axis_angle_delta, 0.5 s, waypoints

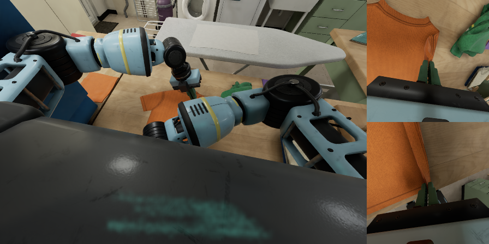R 246 17 836, 0 -37 -93, -1 -93 37, 4. L 515 40 886, 0 -37 -93, 0 -93 37, 4. Base. Head 11 63. Camera 163 13 1321, 45 9 -89, 20 -98 0

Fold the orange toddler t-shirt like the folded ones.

right position: 0.0 0.7 -0.5; rotation: -1.00 -0.03 0.00 7.2; gripper: 0.4
left position: -0.1 3.3 -2.8; rotation: -1.00 0.01 -0.01 7.5; gripper: 0.4
head: 0.2 0.0
